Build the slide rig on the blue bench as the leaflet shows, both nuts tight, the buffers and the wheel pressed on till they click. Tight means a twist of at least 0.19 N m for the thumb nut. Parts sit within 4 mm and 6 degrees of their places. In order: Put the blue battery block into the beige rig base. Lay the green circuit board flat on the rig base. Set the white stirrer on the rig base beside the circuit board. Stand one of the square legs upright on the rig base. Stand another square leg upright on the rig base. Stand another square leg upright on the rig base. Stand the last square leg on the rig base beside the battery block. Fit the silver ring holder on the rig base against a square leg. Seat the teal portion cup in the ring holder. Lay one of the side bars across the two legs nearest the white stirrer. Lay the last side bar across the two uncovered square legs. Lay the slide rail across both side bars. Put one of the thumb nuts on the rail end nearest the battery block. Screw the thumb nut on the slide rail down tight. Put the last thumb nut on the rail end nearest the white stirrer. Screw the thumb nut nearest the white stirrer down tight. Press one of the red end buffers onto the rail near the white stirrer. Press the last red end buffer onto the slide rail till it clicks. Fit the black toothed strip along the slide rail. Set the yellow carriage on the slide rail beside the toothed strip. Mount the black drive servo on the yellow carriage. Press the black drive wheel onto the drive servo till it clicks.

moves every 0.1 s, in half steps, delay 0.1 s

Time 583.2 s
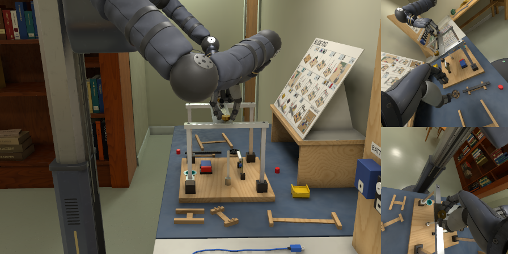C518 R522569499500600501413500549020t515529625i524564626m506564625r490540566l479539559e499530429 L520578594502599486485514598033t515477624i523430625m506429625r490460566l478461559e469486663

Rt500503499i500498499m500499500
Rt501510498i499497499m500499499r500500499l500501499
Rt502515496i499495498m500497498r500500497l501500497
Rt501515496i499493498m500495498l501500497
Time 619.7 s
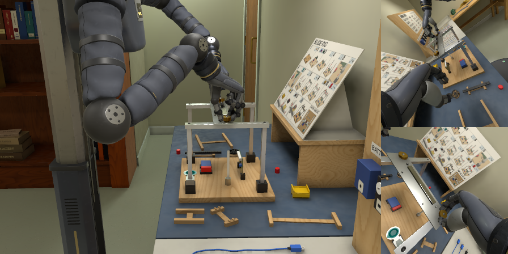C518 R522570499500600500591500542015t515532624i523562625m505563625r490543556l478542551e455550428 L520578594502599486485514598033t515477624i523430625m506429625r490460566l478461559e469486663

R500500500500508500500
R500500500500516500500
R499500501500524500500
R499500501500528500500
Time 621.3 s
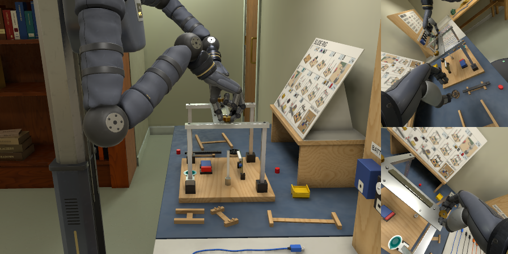C518 R522570499500600500600500509015t514532624i523561625m505563625r490543556l478542551e452557440 L520578594502599486485514598033t515477624i523430625m506429625r490460566l478461559e469486663

R499500501500522500500e502510524
R501500501500516500500e503506520
R501500499499508501500e502504513
hold
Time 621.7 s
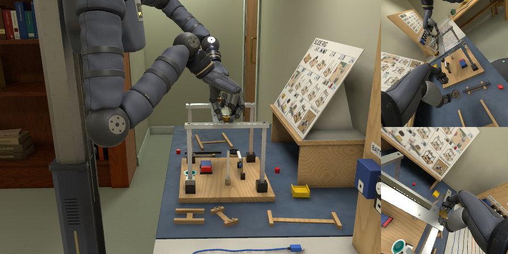C518 R522570500500600500600500497015t514532624i523561625m505563625r490543556l478542551e452558444 L520578594502599486485514598033t515477624i523430625m506429625r490460566l478461559e469486663

hold
hold
R500500500500508500500
R500500500500516500500
R500500500500524500500
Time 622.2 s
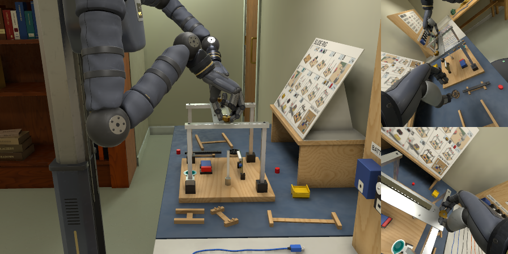C518 R522570499500600500600500493015t514532624i523561625m505563625r490543556l478542551e451559447 L520578594502599486485514598033t515477624i523430625m506429625r490460566l478461559e469486663

R500500500500528500500
R500500500500524500500
R500500500500516500500
hold
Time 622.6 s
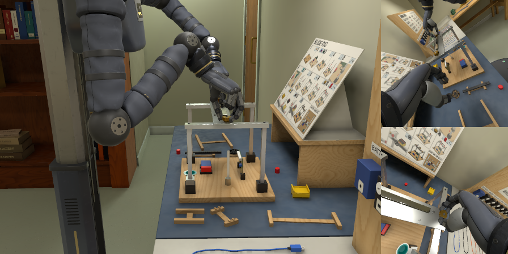C518 R522570500500600500597500475015t514532624i523561625m505563625r490543556l478542551e451561453 L520578594502599486485514598033t515477624i523430625m506429625r490460566l478461559e469486663

hold
R499500499500508500500
R499500499500518500500
R499500501500524500500
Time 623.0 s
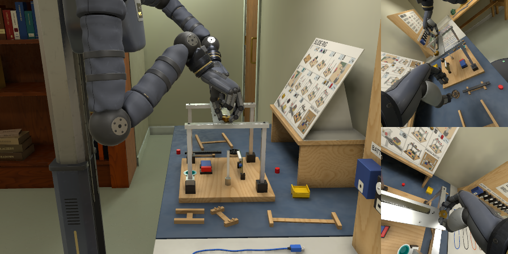C518 R522570499500600500595500470015t514532624i523561625m505563625r490543556l478542551e451561456 L520578594502599486485514598033t515477624i523430625m506429625r490460566l478461559e469486663

R499500501500526500500
R500500500499522501500
R501500499499516501500
R501498499500508500500
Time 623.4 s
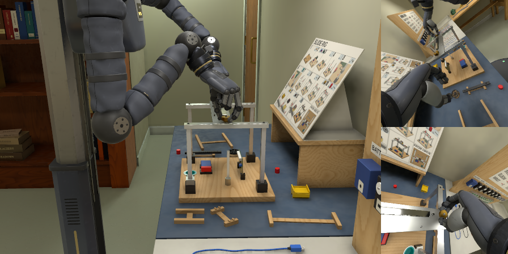C518 R522570500500600500589500454015t513532624i523561625m505563625r490543556l478542551e451562462 L520578594502599486485514598033t515477624i523430625m506429625r490460566l478461559e469486663

hold
Rt505530487i498485494m501483492
hold
Rt504523491i498489496m500487494
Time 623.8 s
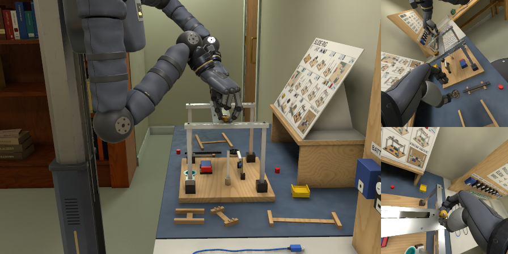C518 R522570500500600500588500452015t514532624i524561625m506563625r490543556l478542551e451562462 L520578594502599486485514598033t515477624i523430625m506429625r490460566l478461559e469486663

Rt500508498i498496499m499496498
Rt499500500i499501500m499501500
Rt499499500i499502500m499502500
Rt500498500i500503500m499503500
Rt500497500i500504500m499504500
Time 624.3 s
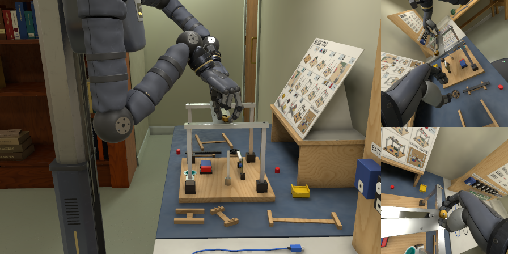C518 R522570500500600500588500452021t513529624i524564625m505566625r490543556l478542551e451562462 L520578594502599486485514598033t515477624i523430625m506429625r490460566l478461559e469486663

Rt501493500i500507500m500505500r500500503l500499504
Rt501495500m501503500r500499503l500499503
Rt501497500i500502500r500498507l501498505
Rm501500500r500499504l500500503
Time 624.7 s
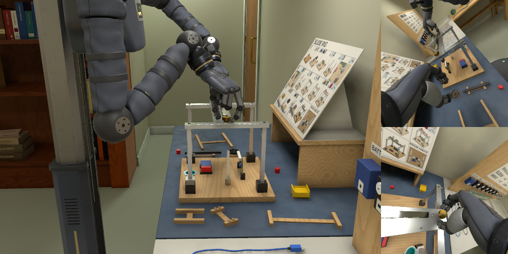C518 R522570500500600500588500452032t514524624i524570625m505570625r490541560l478540554e451562462 L520578594502599486485514598033t515477624i523430625m506429625r490460566l478461559e469486663

Rr500500504l500500503
Rr500500502l500500502
Rr500500502
Rr500500502l500500501
Rl500500501
Rr500499501
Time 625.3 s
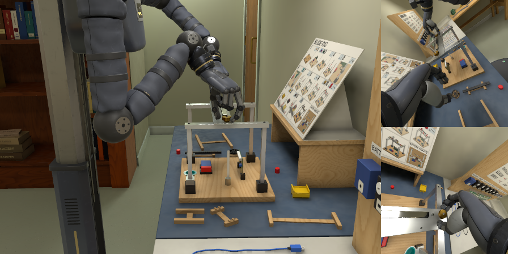C518 R522570500500600500588500452031t514523624i524570625m506570625r490541565l478540559e451562462 L520578594502599486485514598033t515477624i523430625m506429625r490460566l478461559e469486663

R500498497r500499501l501499501
R500494497500498500500
R500496497500484500500e505496474
R500498500500464500500
R500500497500442500500
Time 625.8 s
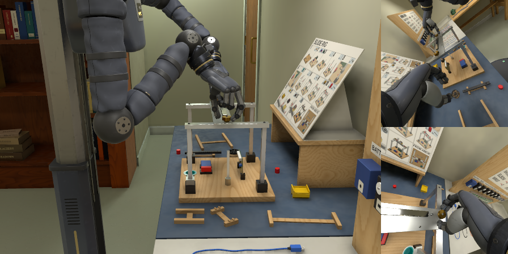C518 R522569499500600499593500464031t514523624i524570625m506570625r490540566l479539559e452561457 L520578594502599486485514598033t515477624i523430625m506429625r490460566l478461559e469486663

R500500497500424500500
R499500499501418501500
R499500499503420500500e517456394
R499500499503434500500
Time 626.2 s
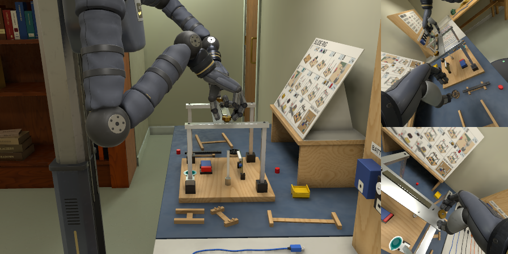C518 R522569499499600499598501522031t514523624i524570625m506570625r490540566l479539559e454555436 L520578594502599486485514598033t515477624i523430625m506429625r490460566l478461559e469486663

R501498499501452499500
R500500500501474499500
R499502501
R499504501
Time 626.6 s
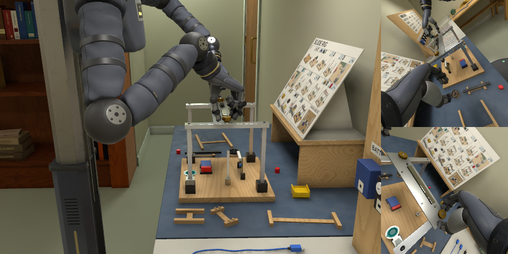C518 R522570499500600500590500543031t514523624i524570625m506570625r490540566l479539559e455550428 L520578594502599486485514598033t515477624i523430625m506429625r490460566l478461559e469486663

R500504500
hold
hold
Rt501504500i500497500m500496500
Rt501505500i500496500m500495500
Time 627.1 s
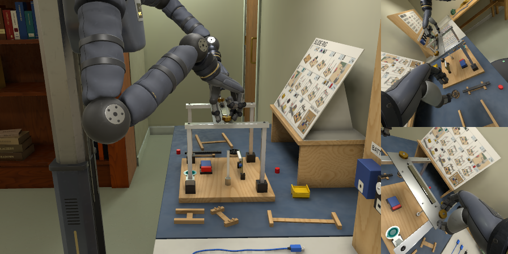C518 R522570499500600500590500543031t514524624i524569625m506570625r490540566l479539559e455550428 L520578594502599486485514598033t515477624i523430625m506429625r490460566l478461559e469486663

Ri500496500m500495500
R500500500t500504500i500496500m500495500
Rt500504500i500496500m500495500
Rt500504500i500496500m500499500
